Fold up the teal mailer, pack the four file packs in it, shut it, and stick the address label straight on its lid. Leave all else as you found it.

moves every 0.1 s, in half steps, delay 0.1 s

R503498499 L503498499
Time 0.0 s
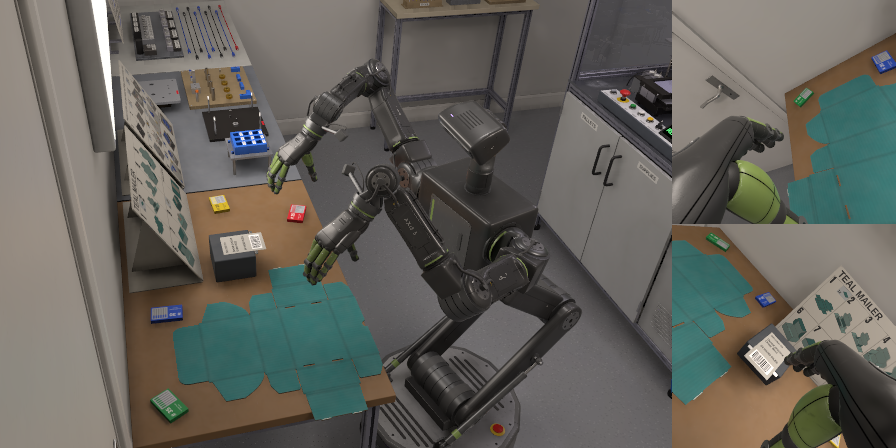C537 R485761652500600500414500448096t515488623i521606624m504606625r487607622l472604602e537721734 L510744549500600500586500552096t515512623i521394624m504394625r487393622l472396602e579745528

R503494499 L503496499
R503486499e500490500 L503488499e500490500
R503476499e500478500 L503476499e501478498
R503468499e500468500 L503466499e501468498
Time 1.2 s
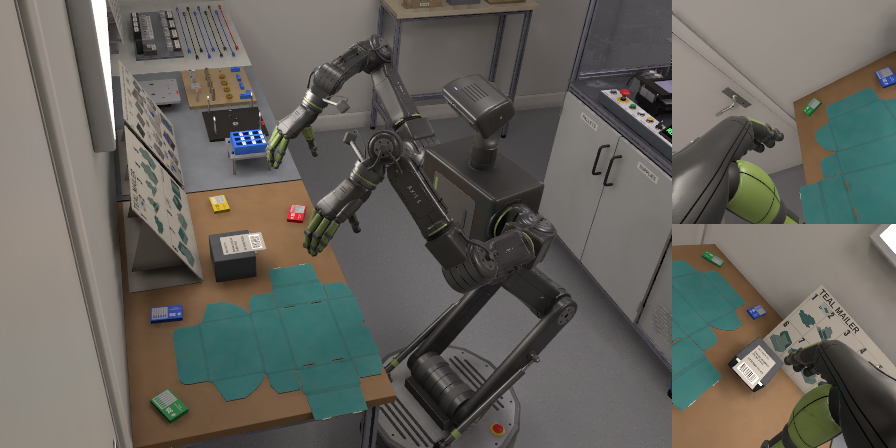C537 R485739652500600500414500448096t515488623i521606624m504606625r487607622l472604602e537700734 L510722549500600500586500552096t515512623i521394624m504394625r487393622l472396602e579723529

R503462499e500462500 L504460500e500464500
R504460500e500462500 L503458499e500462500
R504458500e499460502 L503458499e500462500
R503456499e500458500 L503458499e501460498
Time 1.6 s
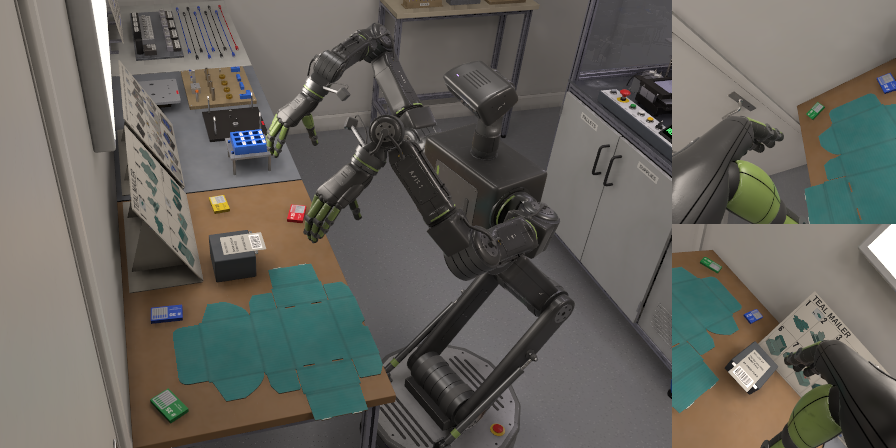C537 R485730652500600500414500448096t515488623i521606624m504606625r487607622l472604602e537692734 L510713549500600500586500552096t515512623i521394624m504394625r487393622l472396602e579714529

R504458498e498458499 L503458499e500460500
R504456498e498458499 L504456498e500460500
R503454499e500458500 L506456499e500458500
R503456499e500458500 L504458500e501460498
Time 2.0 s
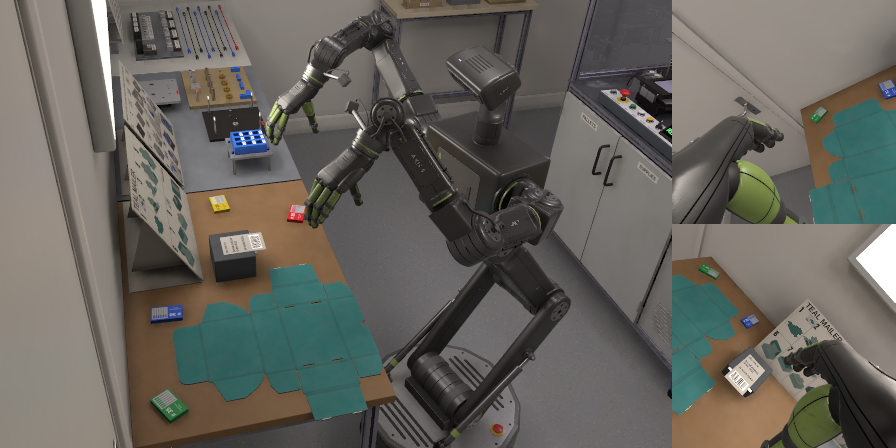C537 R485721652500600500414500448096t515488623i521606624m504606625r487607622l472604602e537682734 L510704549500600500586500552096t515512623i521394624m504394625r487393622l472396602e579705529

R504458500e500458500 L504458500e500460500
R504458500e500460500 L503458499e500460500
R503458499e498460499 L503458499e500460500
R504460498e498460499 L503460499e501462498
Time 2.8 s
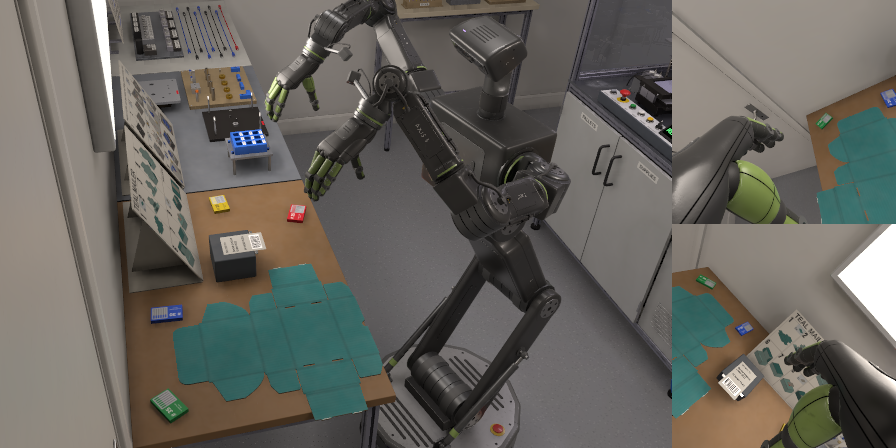C537 R485706652500600500414500448096t515488623i521606624m504606625r487607622l472604602e537667734 L510690549500600500586500552096t515512623i521394624m504394625r487393622l472396602e579690528

R504496500
hold
hold
hold
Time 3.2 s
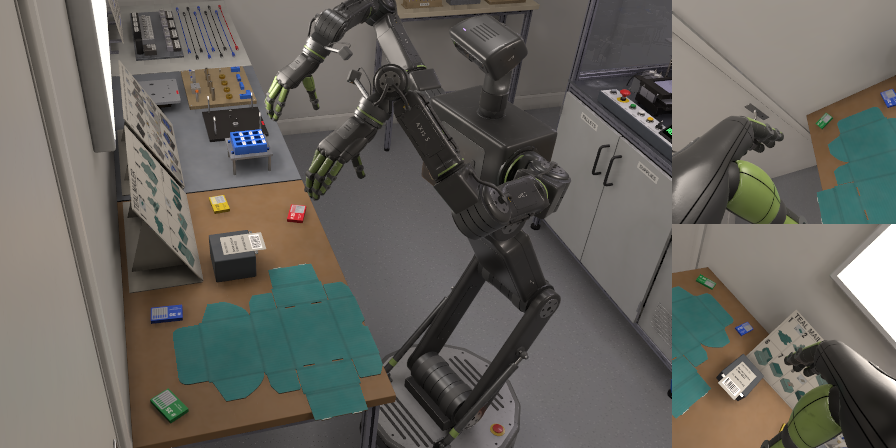C537 R485706652500600500414500448096t515488623i521606624m504606625r487607622l472604602e537667735 L510690549500600500586500552096t515512623i521394624m504394625r487393622l472396602e579690528

L503498499 B500502499
B498509492
L504498498 B494522481
B491536471
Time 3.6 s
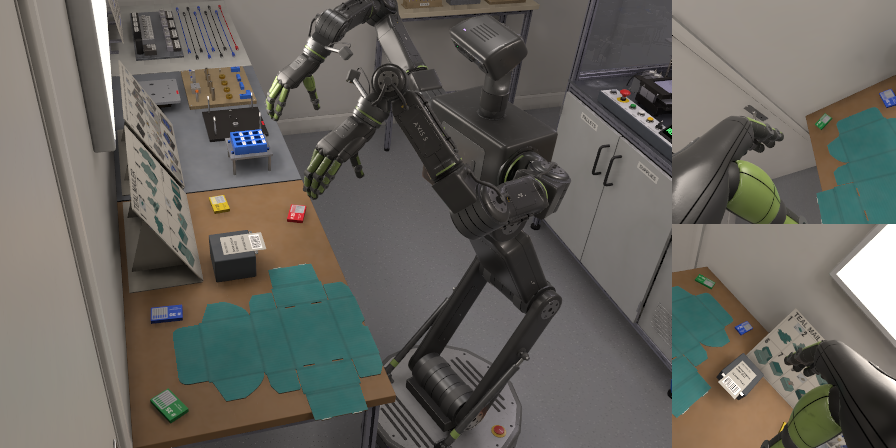C537 R487707653501600499413501451096t515488623i521606624m504606625r487607622l472604602e543667733 L509690550501600500587499549096t515512623i521394624m504394625r487393622l472396602e580690525

B490546463
B488553457
B488556455
B488555455
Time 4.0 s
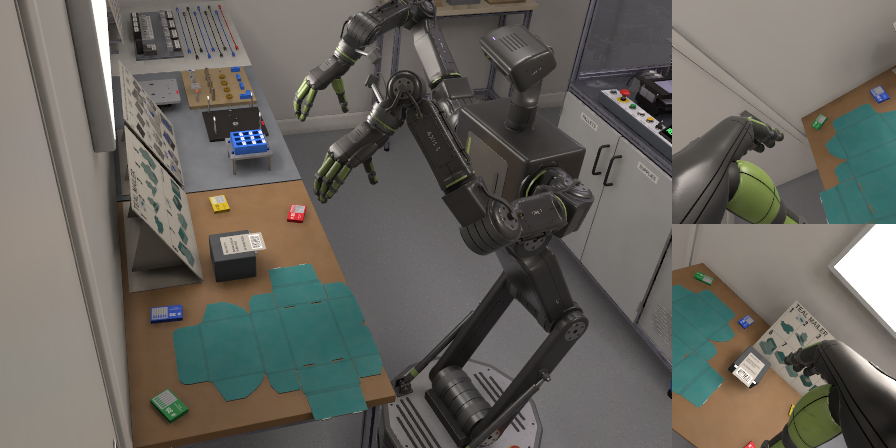C537 R508706649500600500407500462096t515488623i521606624m504606625r487607622l472604602e571666723 L517690543500600500592500538096t515512623i521394624m504394625r487393622l472396602e581690512

B490549460
B491539468
B494528477
B497514488
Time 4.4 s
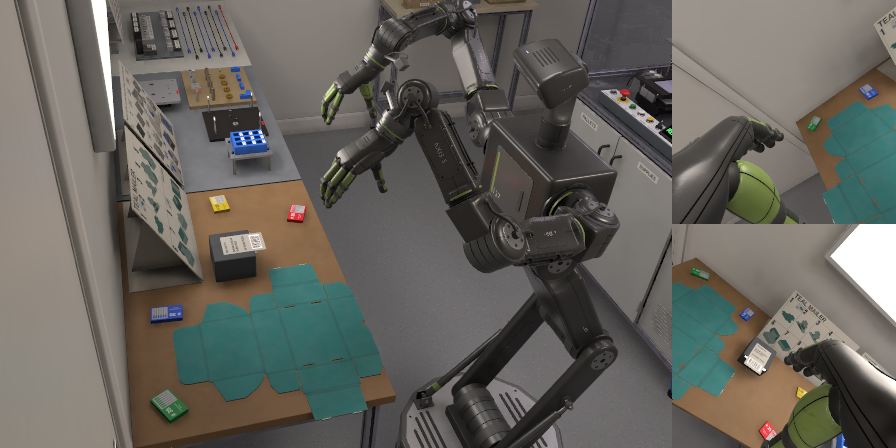C537 R521706645500600500404500472096t515488623i521606624m504606625r487607622l472604602e592667713 L519690539500600500596500528096t515512623i521394624m504394625r487393622l472396602e580690503

hold
hold
hold
hold
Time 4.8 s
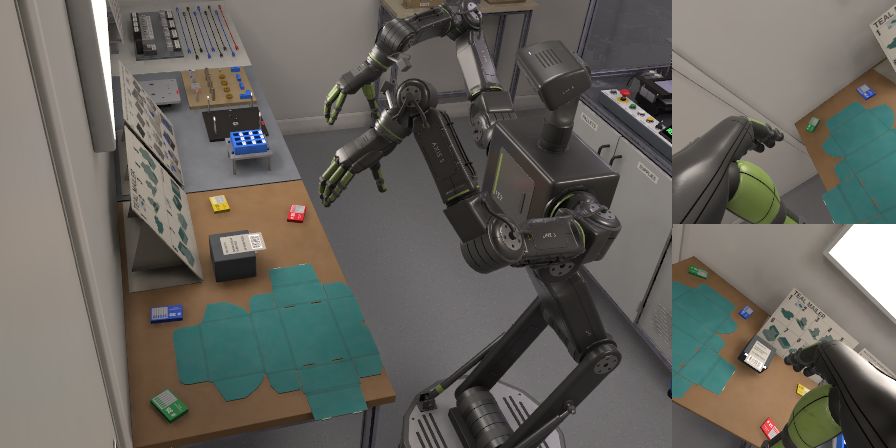C537 R521707647500600500404500472096t515488623i521606624m504606625r487607622l472604602e593667713 L518690541500600500596500528096t515512623i521394624m504394625r487393622l472396602e580690503

hold
hold
hold
hold
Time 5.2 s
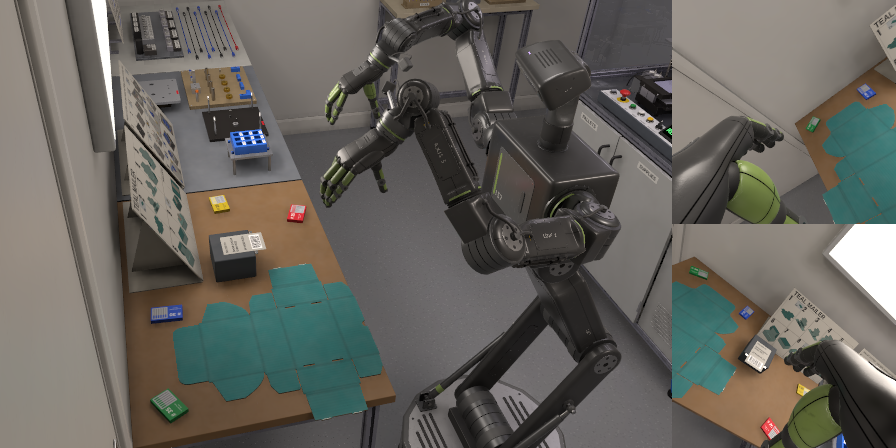C537 R522706646500600500404500472096t515488623i521606624m504606625r487607622l472604602e593667713 L519690540500600500596500528096t515512623i521394624m504394625r487393622l472396602e581690502

hold
hold
hold
R502498504499502502500
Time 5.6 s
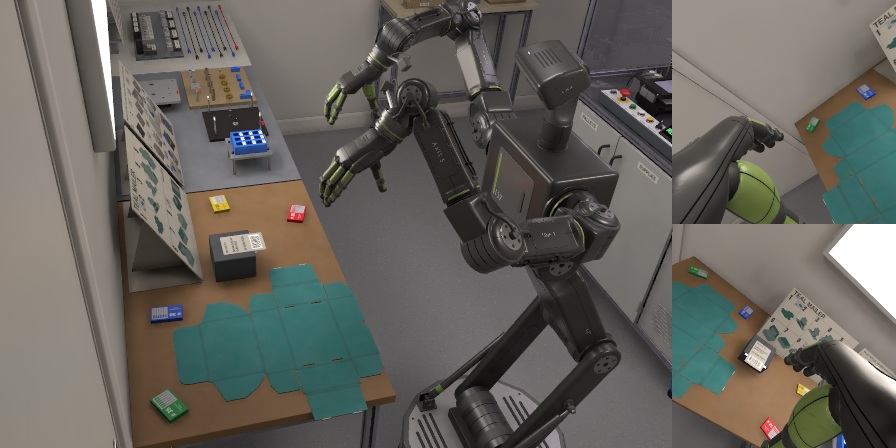C537 R521706646500600500404500472096t515488623i521606624m504606625r487607622l472604602e593667713 L519690541500600500596500528096t515512623i521394624m504394625r487393622l472396602e580690502

R496498514499504502500
R488502526497506501500
R482506539496508502500
R479510548495510504500e496544528
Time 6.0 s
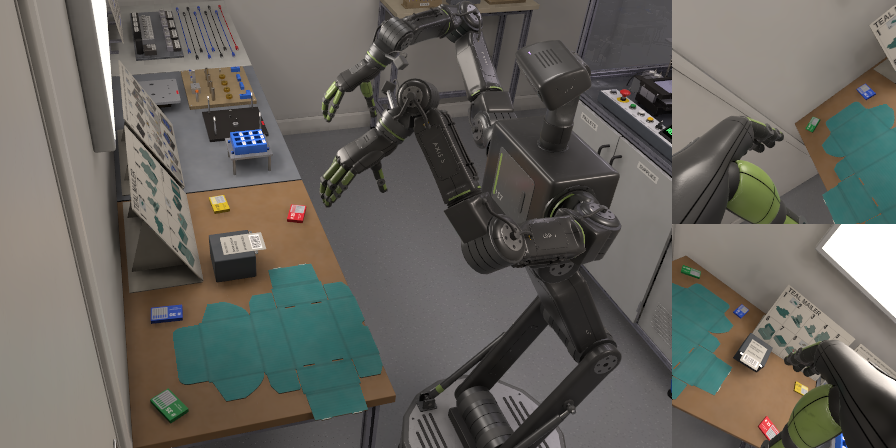C537 R518707652499600498403498477096t515488623i521606624m504606625r487607622l472604602e593671716 L519690540500600500596500528096t515512623i521394624m504394625r487393622l472396602e580690502

R476516556493512503500e495554530
R473524561493512503500e495560530
R470536564493514500500e492568528
R469546563494514498500e488576526
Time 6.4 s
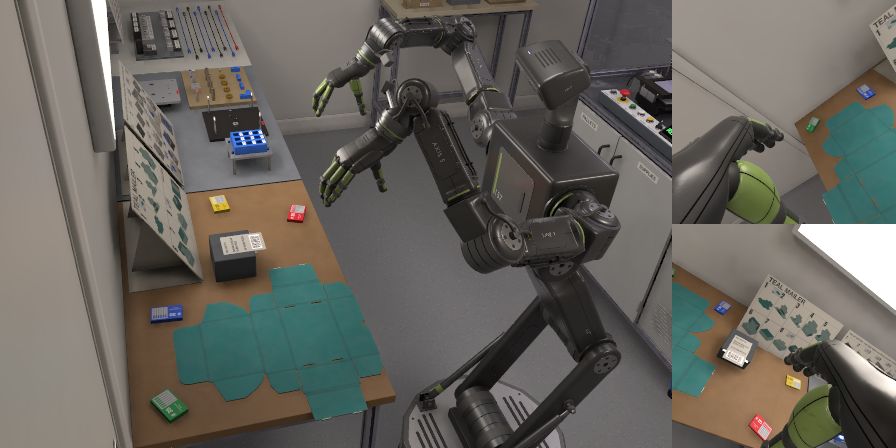C537 R511713665497600492401496486096t515488623i521606624m504606625r487607622l472604602e592685723 L519690541500600500596500528096t515512623i521394624m504394625r487393622l472396602e580690502

R469558559495514497500e483584522
R466570552495514497500
R466584542494512494500
R468592527495510492500e469602499
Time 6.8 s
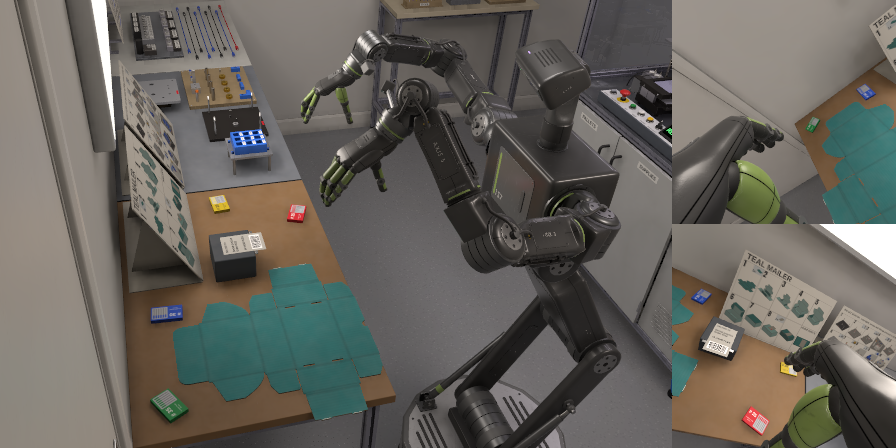C537 R503729677500599487400499496096t515488623i521606624m504606625r487607622l472604602e588705727 L519690540500600500596500528096t515512623i521394624m504394625r487393622l472396602e580690502

R470600509497508491500e462606489
R472606492499504490500e459602478
R471602472502500489500e452600467
R472602451502498489500e447598454
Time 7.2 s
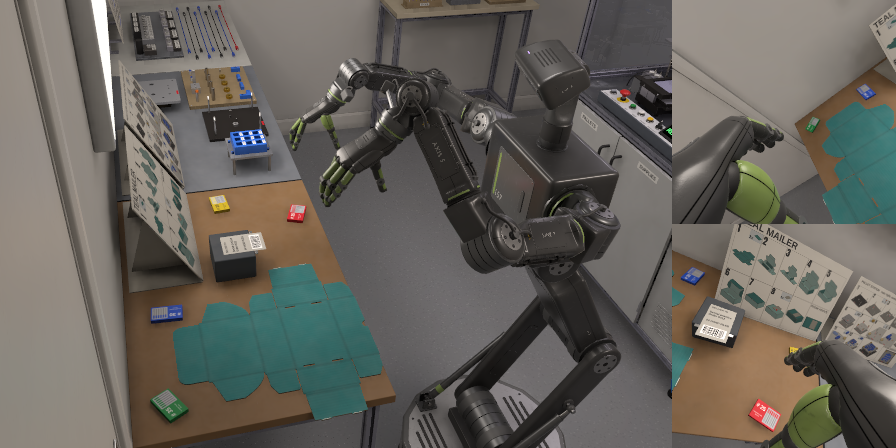C537 R496753676508599485400508500096t515488623i521606624m504606625r487607622l472604602e578728722 L519690540500600500596500528096t515512623i521394624m504394625r487393622l472396602e581690502

R476594434504494491500e448588445
R478586419505492492500e446580436
R481576407509488494500e444570428
R486562400510486495500e446560422
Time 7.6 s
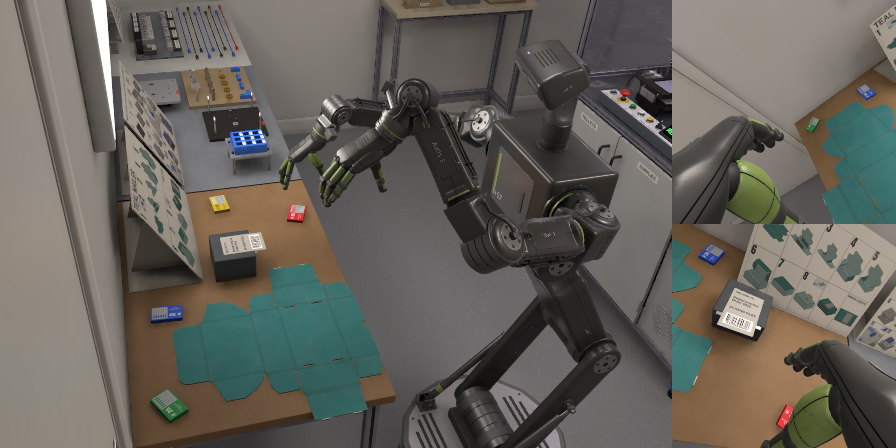C537 R491772659516598490401515494096t515488623i521606624m504606625r487607622l472604602e567746709 L519690540500600500596500528096t515512623i521394624m504394625r487393622l472396602e581690502

R490550394511486498500e449548420
R493538393512486500500e454538420
R497526398511484502500e459530423
R499518402509484504500e464524427
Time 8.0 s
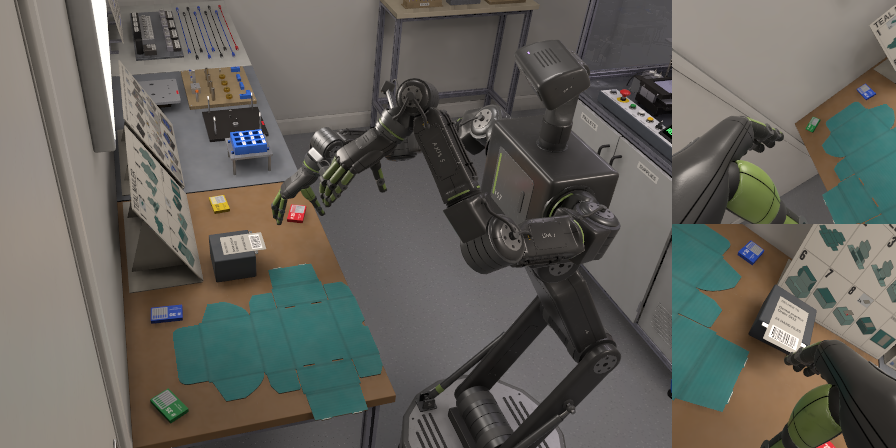C537 R489782637517598500403517484096t515488623i521606624m504606625r487607622l472604602e556755691 L519690540500600500596500528096t515512623i521394624m504394625r487393622l472396602e581690502

R503510411511486505500e469518430
R504502419510488507500
R507498431508490505500
R506498447507492504500
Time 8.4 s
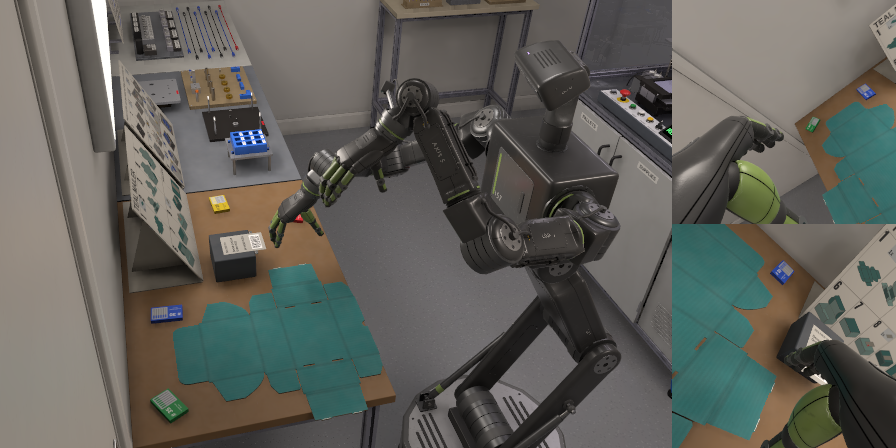C537 R489784619514599509404515476096t515488623i521606624m504606625r487607622l472604602e551757678 L519690540500600500596500528096t515512623i521394624m504394625r487393622l472396602e580690502

R504496460504492505500
R504496472503494502500
R504496486502498501500
hold
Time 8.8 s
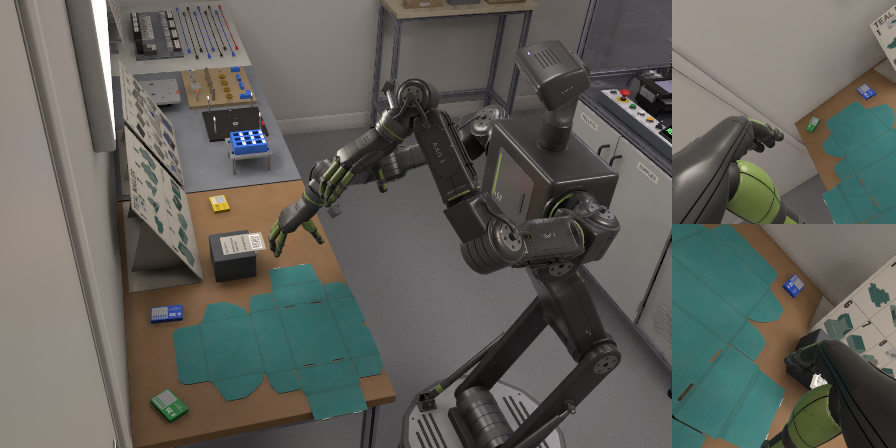C537 R489783613511599512405514473096t515488623i521606624m504606625r487607622l472604602e549757673 L519690540500600500596500528096t515512623i521394624m504394625r487393622l472396602e581690502

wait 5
R503496499
hold
hold
R503496499
hold
L502514497e504506491
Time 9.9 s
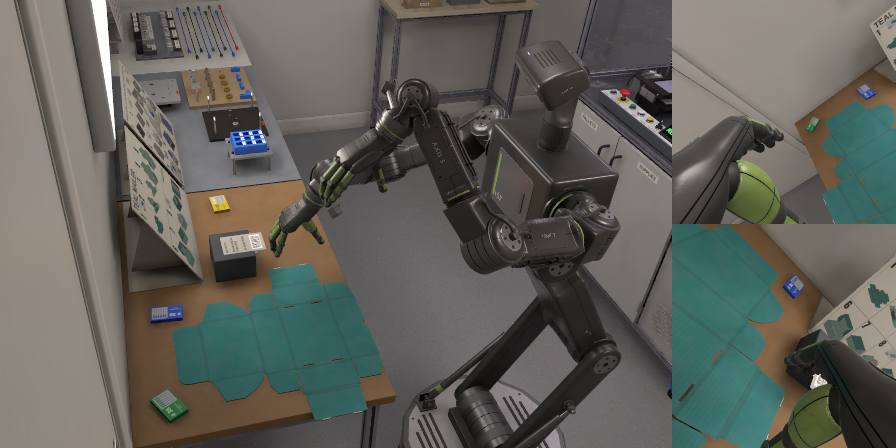C537 R490783613511599512405514473096t515488623i521606624m504606625r487607622l472604602e549757673 L519690540500600500596500528096t515512623i521394624m504394625r487393622l472396602e580690502

L501554487501500498500e520516465
L500590478502500497500e533524450
L498602477502500497500e529528455
L497602479500500496500e521540464
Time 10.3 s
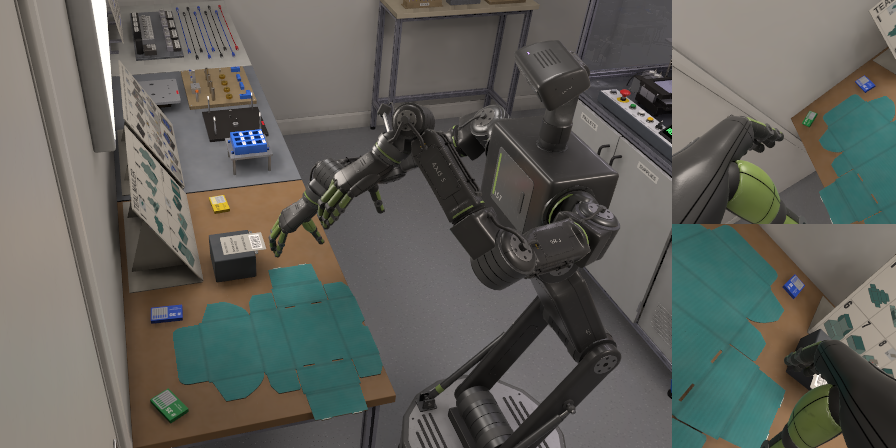C537 R490783613511599512405514473096t515488623i521606624m504606625r487607622l472604602e549757673 L518707537502600501596498528096t515512623i521394624m504394625r487393622l472396602e586695493

L499598480500500496500e514550471
L499596480502500497500e512558474
L497592479502500497500e515550476
L495592478502500497500e515546481
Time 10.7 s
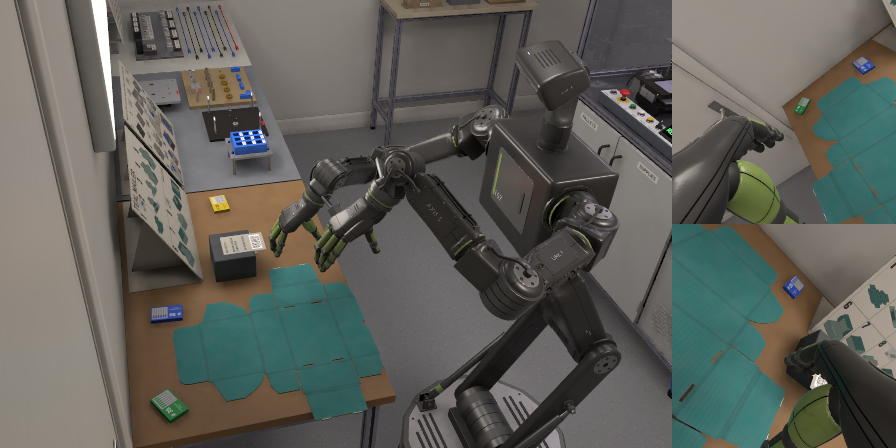C537 R489783613511599512405514473096t515488623i521606624m504606625r487607622l472604602e549757673 L517729532506600501596494528096t515512623i521394624m504394625r487393622l472396602e590706487

L495592482502500497500e508552488
Re500502496 L496594483e508560491
L498596482499500497500
R500512500 L499602480500500496500
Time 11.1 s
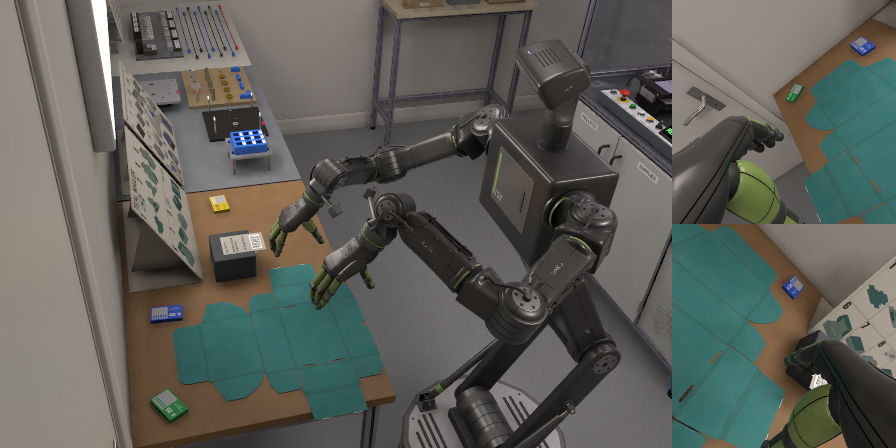C537 R490783613511599512405514473096t515488623i521606624m504606625r487607622l472604602e549758673 L516751528509600502596491528096t515512623i521394624m504394625r487393622l472396602e593718484

R485536497 L499596480502500497500
R477566495 L499600480502500497500
R475576494 L494602480499500497500
R483566496 L492604478499500497500
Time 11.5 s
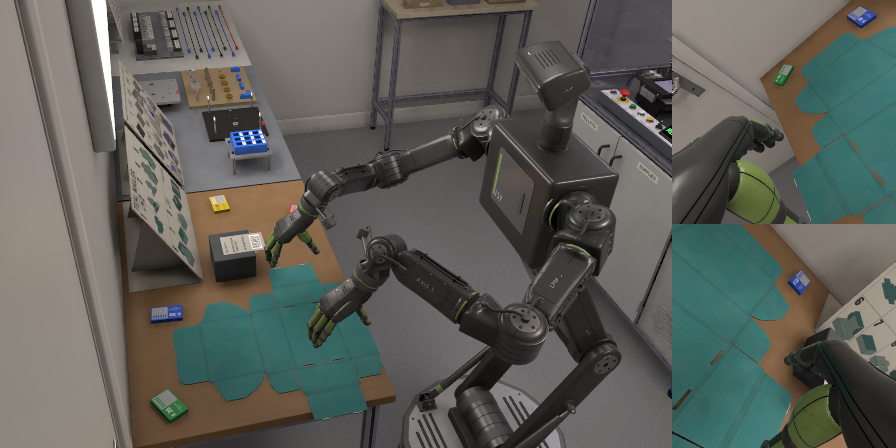C537 R485796612512599512405515473096t515488623i521606624m504606625r487607622l472604602e550761670 L515773523512599503595488528096t515512623i521394624m504394625r487393622l472396602e596728484

R494534498 L496600483501500498500e506538506
L494594487501500498500e501534510
L487594491e493538519
L482582495
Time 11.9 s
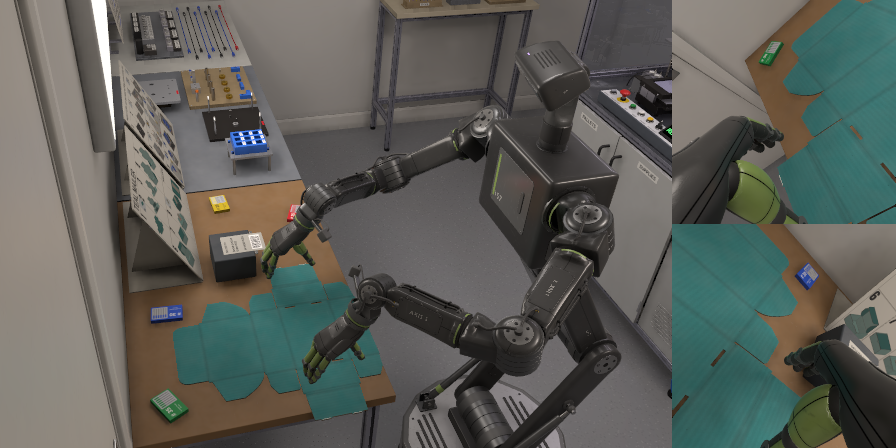C537 R484800611511599512405514473096t515488623i521606624m504606625r487607622l472604602e551762670 L512795520514599504595486527096t515512623i521394624m504394625r487393622l472396602e596737486

L489542498
hold
hold
hold
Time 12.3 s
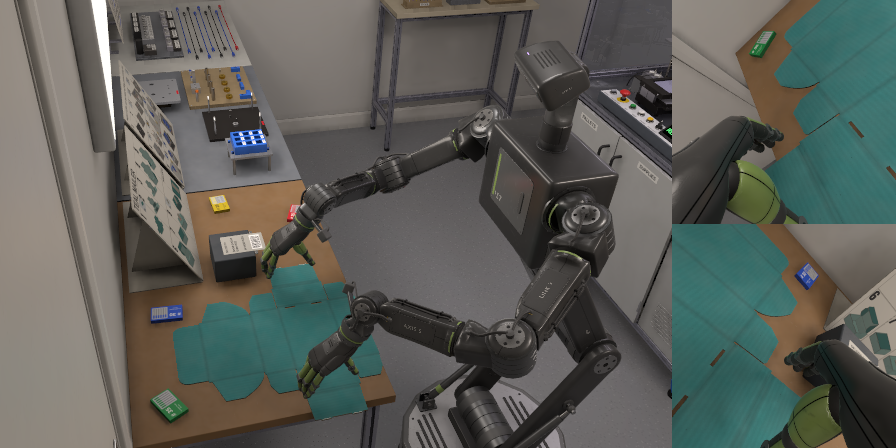C537 R484800611511599512405514473096t515488623i521606624m504606625r487607622l472604602e551762670 L511801520513599504595486527096t515512623i521394624m504394625r487393622l472396602e595739487

hold
hold
L502496501
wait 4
Le505524508
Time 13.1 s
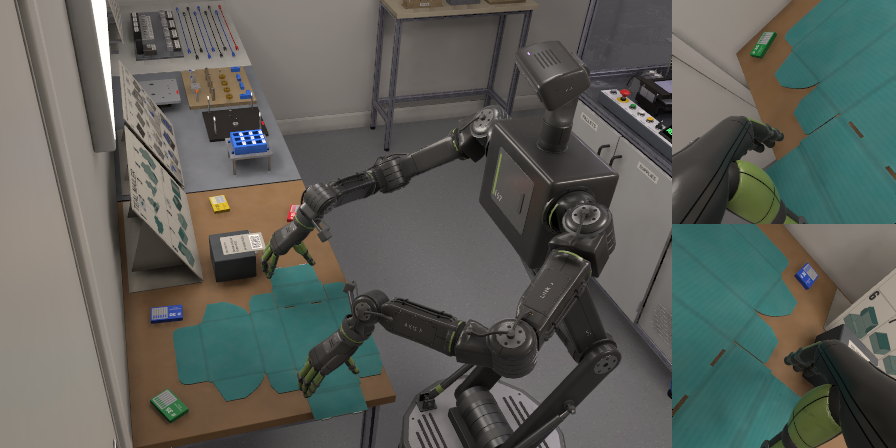C537 R484800611511599512405514473096t515488623i521606624m504606625r487607622l472604602e551762670 L511801520513599504595486527096t515512623i521394624m504394625r487393622l472396602e595739487

Le509546515
Le509550520
Le508546522
Le508546524
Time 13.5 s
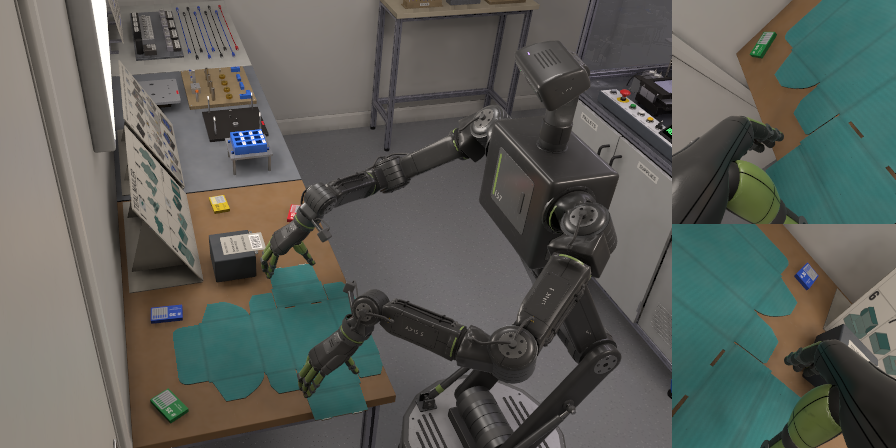C537 R484800611511599512405514473096t515488623i521606624m504606625r487607622l472604602e551762670 L511801520513599504595486527096t515512623i521394624m504394625r487393622l472396602e598749491

Le506546528
Le505544529
Le504544534
Le503538533
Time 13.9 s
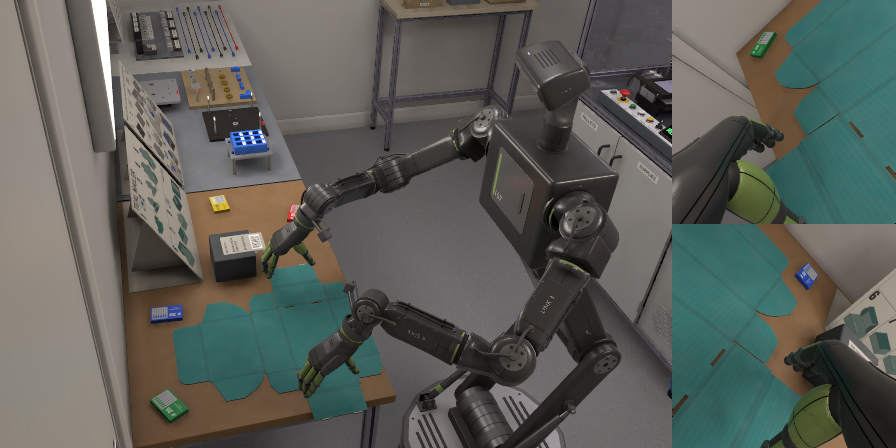C537 R484800611511599512405514473096t515488623i521606624m504606625r487607622l472604602e551762670 L511801520513599504595486527096t515512623i521394624m504394625r487393622l472396602e599759497

R502498501
hold
hold
R500530500 L501524498
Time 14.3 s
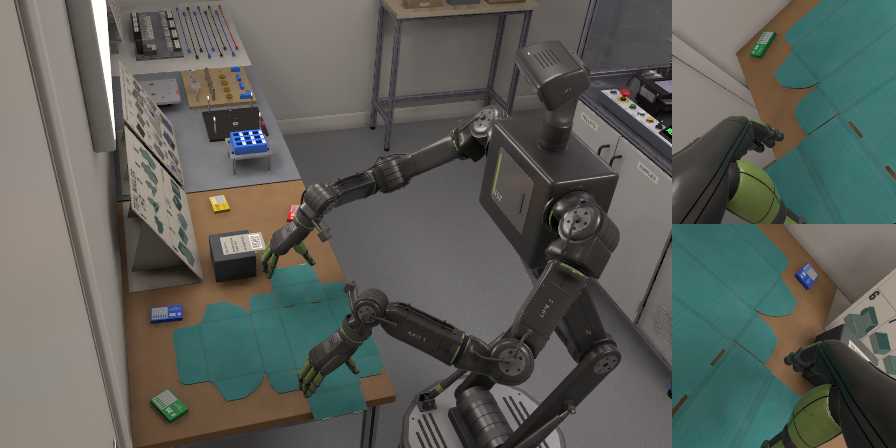C537 R484800611511599512405514473096t515488623i521606624m504606625r487607622l472604602e551762670 L511801520513599504595486527096t515512623i521394624m504394625r487393622l472396602e600762499

R500558500 L499550497
R503554499 L500548500
R507534500 L502528501
R518514502 L514514504
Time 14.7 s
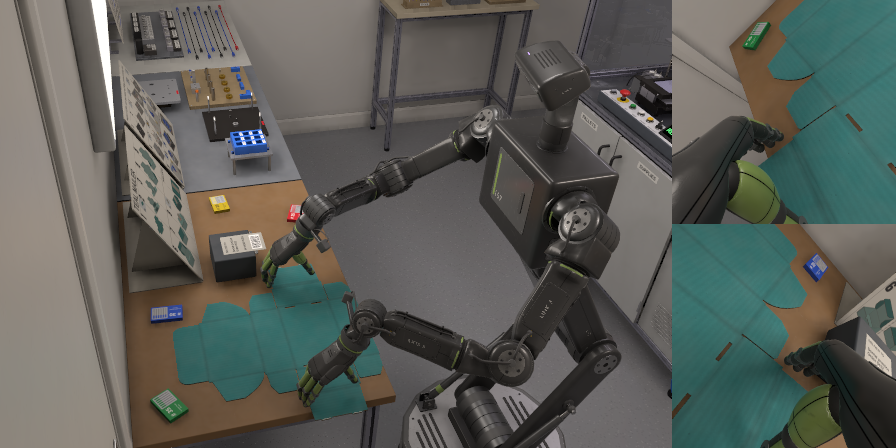C537 R484810611512599512405514473096t515488623i521606624m504606625r487607622l472604602e554766669 L510809519514599504595486527096t515512623i521394624m504394625r487393622l472396602e601764501

R527504506 L527502506
R537504505 L538498503
R544504505 L545498500
R547504504501498498500m501497501 L550498499500498500500
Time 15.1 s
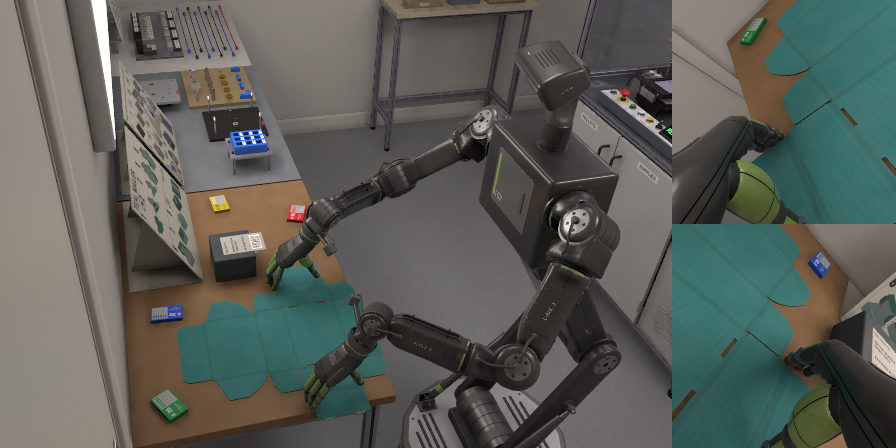C537 R489811612510599512405513473096t515488623i521606624m504609625r487607622l472604602e557768673 L517811520513599503595487527096t515512623i521394624m504393625r487393622l472396602e607766498

R548506503m501496501 L552498500
R549504501 L549498501501498498500
R552502498500498496500m501495501 L548498500m500501500
R552502498e512504515 L548500500
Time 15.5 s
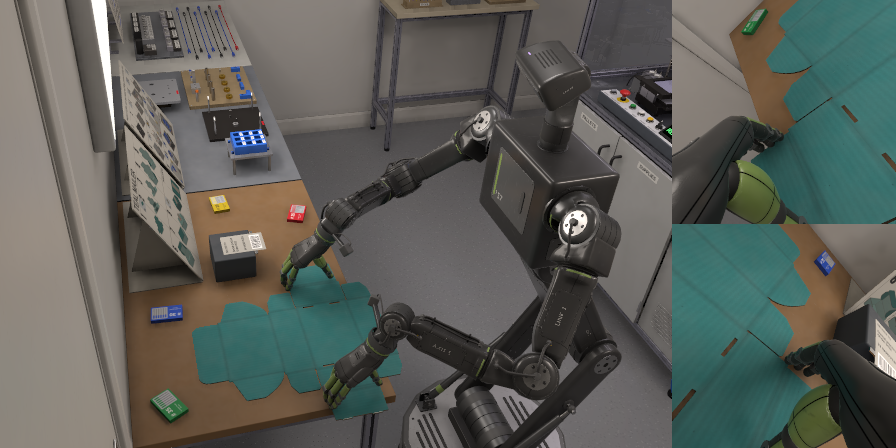C537 R499811612509599512405512472096t515488623i521606624m504608625r487607622l472604602e562770677 L527810520513599504595487529096t515512623i521394624m504393625r487393622l472396602e616767494

R549500498i500499500 L549500498
R549500498502498497500m500497501 L549500498500498500500
R546502499 L547502497
R533502500m500498501 L534500498m500501501
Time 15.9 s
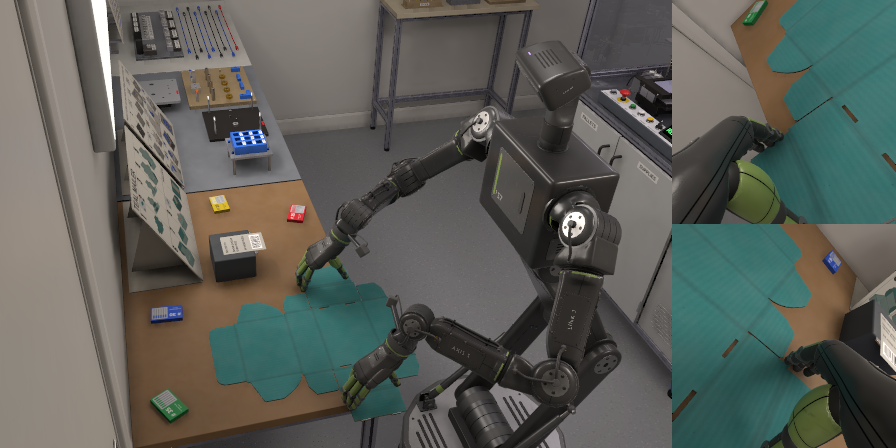C537 R509811611509599512405513470096t515488623i521606624m504605625r487607622l472604602e565771680 L538810520512599504595487530096t515512623i521394624m504393625r487393622l472396602e625767490

R521500501 L517498499
R507492500 L503488499m499502501
R496476495 L497476505
R486446481498498499500m500501500 L507466530498500506500m500501500
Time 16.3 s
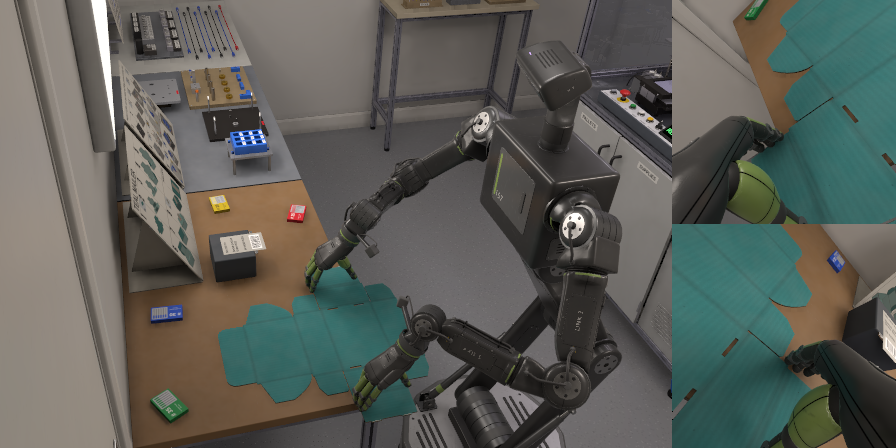C537 R512810611510599513405514470096t515488623i521606624m504604626r487607622l472604602e564771679 L541809519513599504595487530096t515512623i521394624m504394626r487393622l472396602e626767489

R477424469498494499500i500497501m500502499r500497500l500498501 L521464559497500512500m500499500
R452436467497486501500t500505501i500495502m500500499 L522474581495500516500
R425464468494476501500t500504501i500495501m500497499r500496500l500497502 L512488589494500517500
R410484466494470501500t500505501m500495500r500496500 L505496589494500517500m500500499
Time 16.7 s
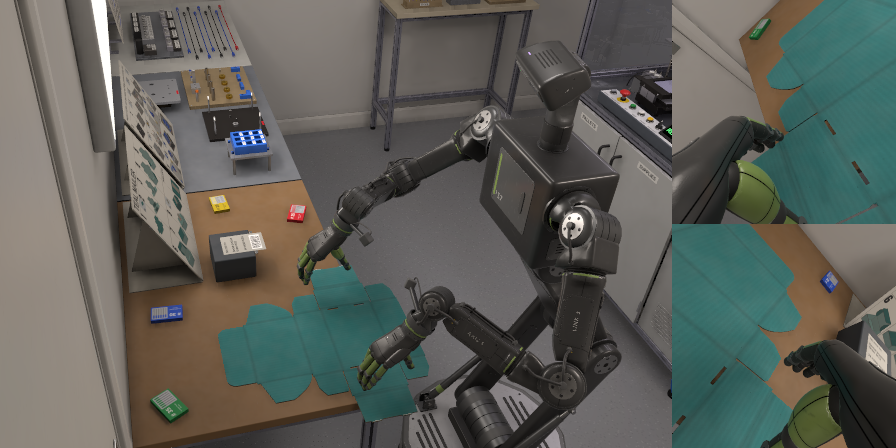C537 R503798604509599512408513463096t515490624i521603625m504604625r488604622l472602603e555766672 L544803533503600501595497530096t515512623i521394624m504394626r487393622l472396602e625772495

R404490464493468503500t500511502i500494501m500498500r500494500l500496502 L502498589494500517500
R404496464491468503500t500504500i500497500m500495500r500496500l500498501 L504500590495500518500e480532554
R407498466491468503500t500511502i500494501m500497500r500494500l500495502 L507500588496500517500e481528555
R414494468493470503500t500501499i500498499m500495500r500496500l500499500 L511500583495500516500e485528557
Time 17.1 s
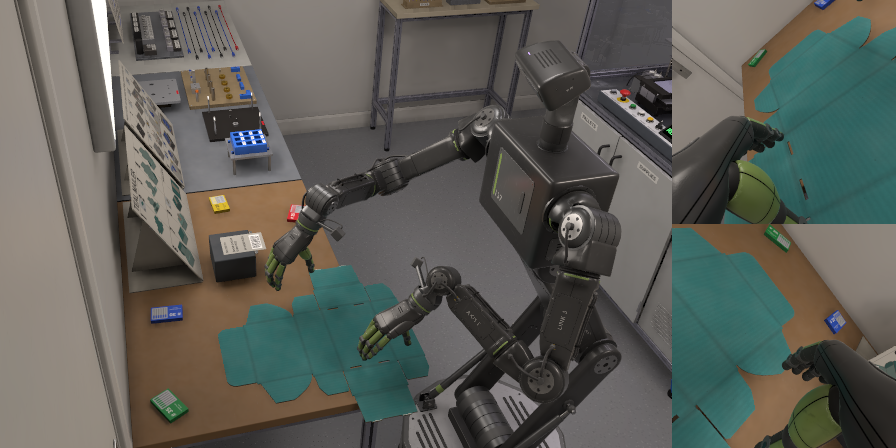C537 R482796596507599509420511441084t515498625i521596626m504599625r488598622l472599605e547758661 L543803552489599497595511530096t515512623i521394624m504394625r487393622l472396602e621779507

R419492471493472503500t500505500i500498500m500498500r500495500l500496502 L512502577495500516500e490526556
R431506474494478506500t500495499i500501499r500499500 L509500553498500511500
R448524478497486505500t500505500i500496500m500497500r500499500 L506498520500500504500
R459532478500490504500t501520500i500488501m500492500 L503500502
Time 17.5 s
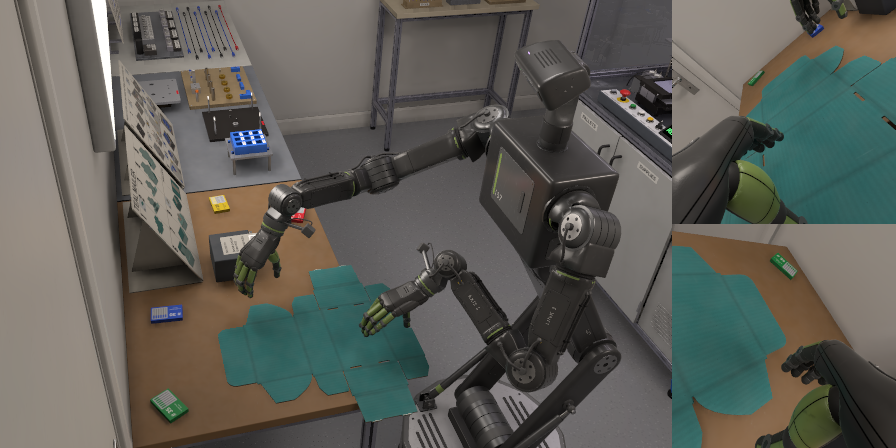C537 R465797590504600506432507427080t515501625i521594625m504596625r488594622l472595607e540748646 L545803566480598494593521530096t515512623i521394624m504394625r487393622l472396602e619783515

R475524484501494506500t500500499i500499500m500499500r500499500
R492510495t500494499i500502500m500499500
hold
hold
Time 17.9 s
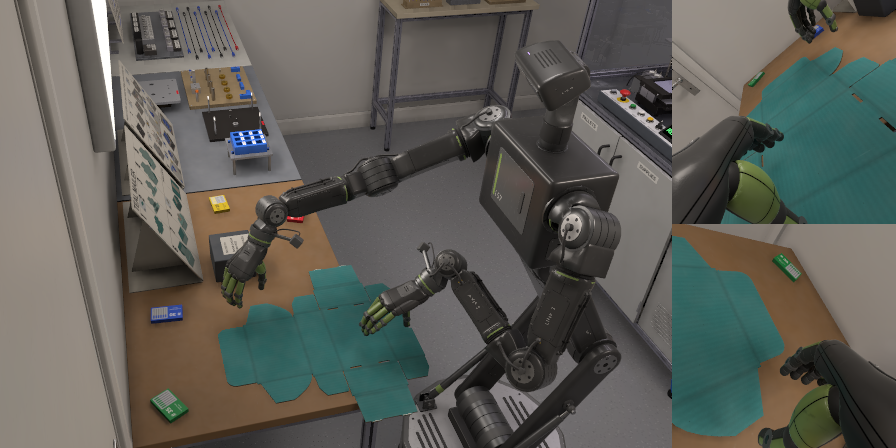C537 R460802587502600506435506424073t515504625i521591626m504593625r488593622l472594607e539744639 L545804566480598494593521530096t515512623i521394624m504394625r487393622l472396602e619783515

Rt500499500
hold
hold
L501500498
hold
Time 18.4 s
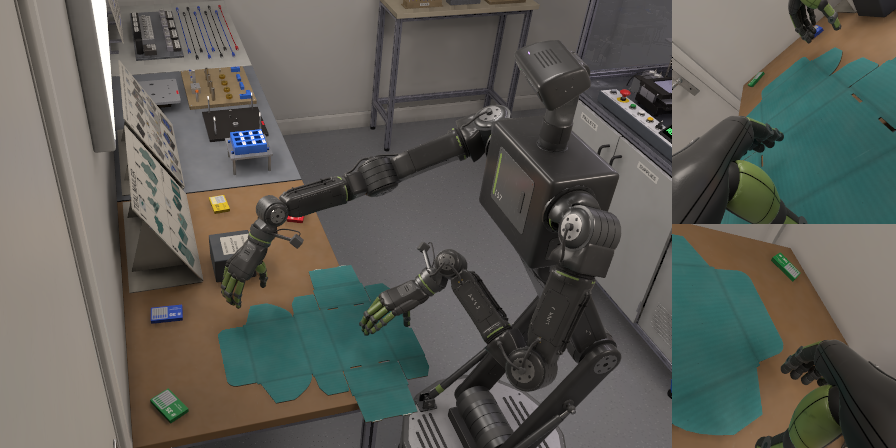C537 R460802587502600506435506424076t515501624i521592626m504593625r488593622l472594607e540744639 L545804566480598494593521530096t515512623i521394624m504394625r487393622l472396602e619783515

hold
R511502505503502495500 L510516499499504502500
R516506508508504491500 L517532499498506506500
R513504506506504494500 L516532501497504512500
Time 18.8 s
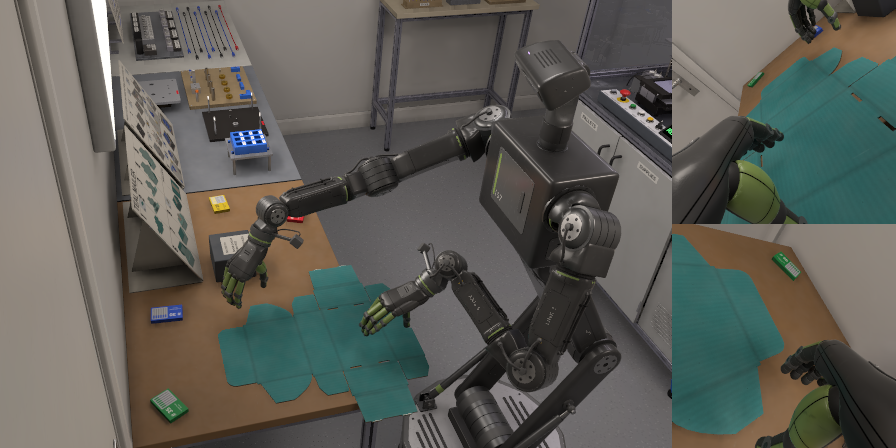C537 R461803588504600508434509425076t515501624i521592626m504593625r488593622l472594607e539744638 L546806566479598494594522528096t515512623i521394624m504394625r487393622l472396602e623783513

R508498503 L512526503496502517500
R505498503 L509520504494500520500
L508516503493500522500
L504512500495500516500
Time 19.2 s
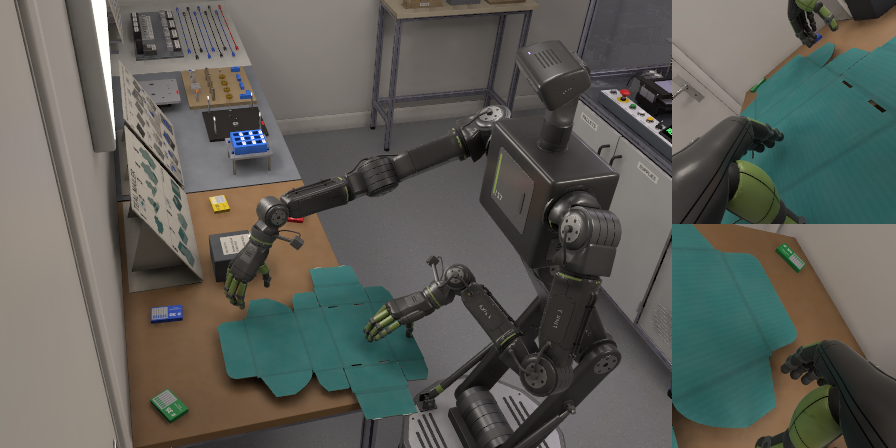C537 R462803589506599510433511426076t515501624i521592626m504593625r488593622l472594607e540744638 L547812566466594490590535526096t515512623i521394624m504394625r487393622l472396602e629785513

R504496500501500498500 L503508499497500508500
R515494503504498493500 L501506498
R526492505509498489500 L500502500501500498500e492496495
R527490506510498488500 L498500499503500495500
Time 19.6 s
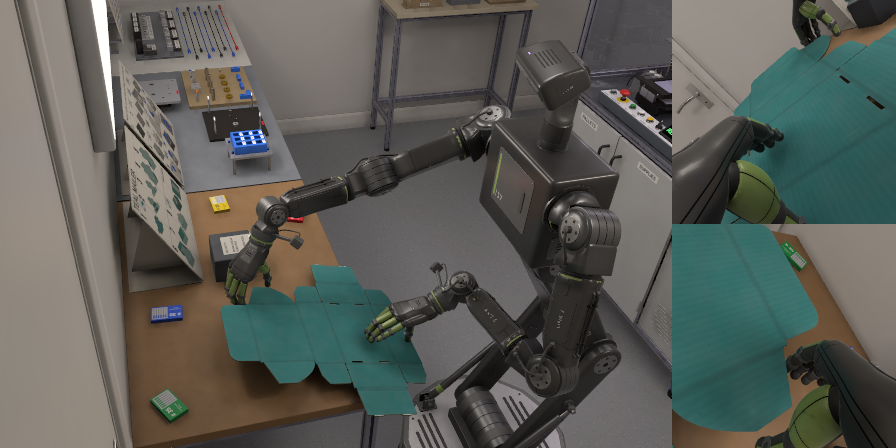C537 R464803589509599512435515426076t515501624i521592626m504593625r488593622l472594607e539744638 L547814566462592489588540525096t515512623i521394624m504394625r487393622l472396602e630785512

R523486505510498488500 L498500499504500491500
R518488502507500493500 L497502498504500483500
R514488500 L494500498506500480500
R514490504500498500500 L496496500507500474500
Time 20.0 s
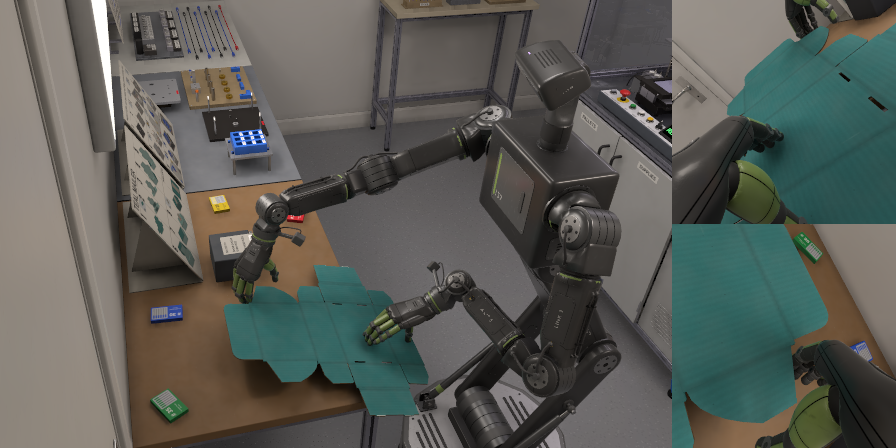C537 R468801590516597518436524427076t515501624i521592626m504593625r488593622l472594607e539743638 L547815565471595491592530526096t515513623i521394624m504394625r487393622l472396602e627784512

R512488508500496500500 L496490500508500469500
R515484507500496500500 L496490500509500468500
R516480505500494500500 L495492497509500468500m501499501
R519474507497494501500 L493496496509500468500
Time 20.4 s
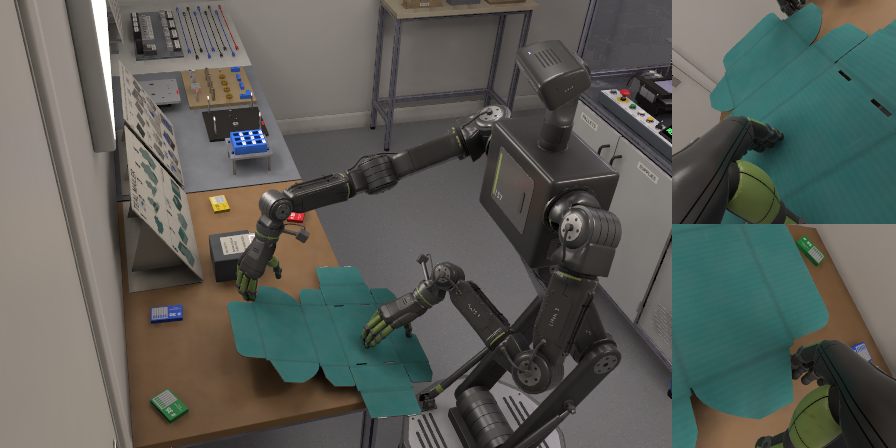C537 R470798591515597519438524425076t515501624i520593625m504593625r488593622l472594607e539745643 L546813565492600498596508527096t515512623i521394624m503395624r487393622l472396602e620783514

R522468507496494502500i502498500 L492500497508500472500
R522464507495490504500 L497504498505500482500
R520456506493486503500 Lm501496501
R530446512491478503500i502498500
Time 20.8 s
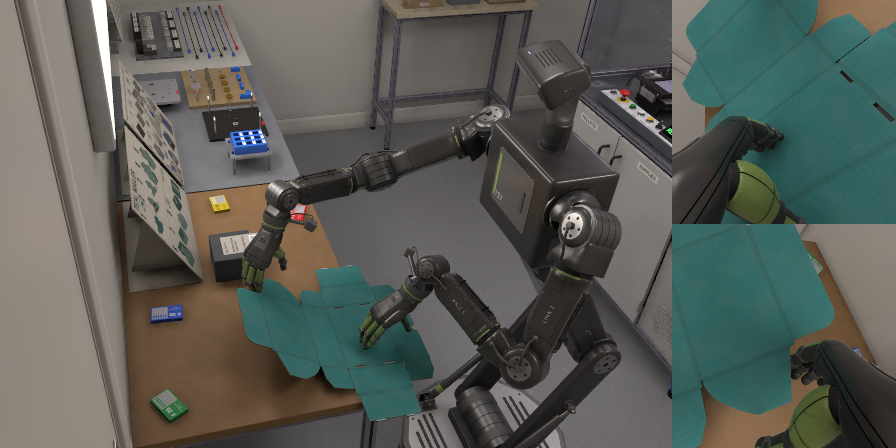C537 R474791593512598516442520421076t515501624i520593625m504593625r488593622l472594607e540748651 L545811565507600502596493528096t515512623i521394624m503396625r487393622l472396602e615782516

R541438517488470507500t500498500i502500500m500502500r500502500l500501499e505506558 Lm501495501
R554440523488466507500i502501500e508506565 Lm501494500e496496495
R562446526488464504500t500495500i502505500m500505500r500505500l500504498
R569456526488466504500i501505500 Lm502494500
